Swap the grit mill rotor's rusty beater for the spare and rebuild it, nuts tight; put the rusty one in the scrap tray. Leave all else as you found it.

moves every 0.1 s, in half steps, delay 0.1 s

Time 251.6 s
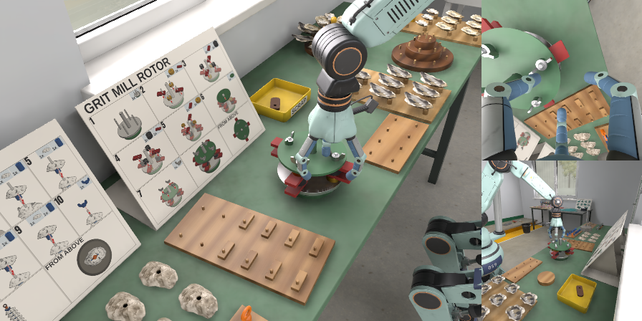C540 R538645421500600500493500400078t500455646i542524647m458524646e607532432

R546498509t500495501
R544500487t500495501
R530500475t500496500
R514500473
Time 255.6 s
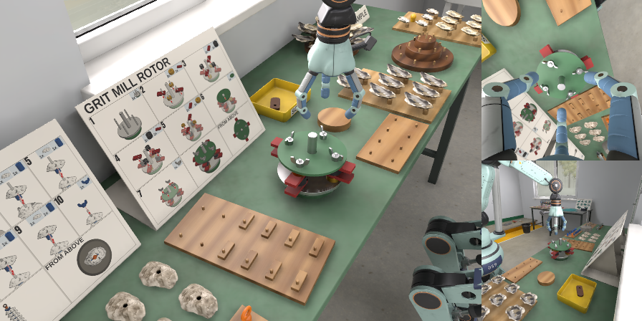C540 R537623441500600500493500400081t500451646i542524647m458524646e617526438

hold
hold
hold
hold
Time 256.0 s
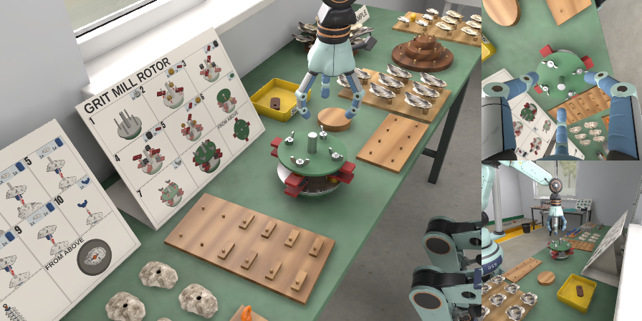C540 R537623441500600500493500400081t500451646i542524647m458525646e617526438

hold
hold
hold
hold
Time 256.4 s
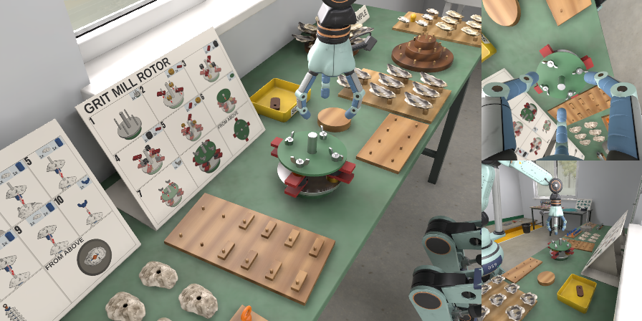C540 R537623441500600500493500400081t500451646i542524647m458525646e617526438

done
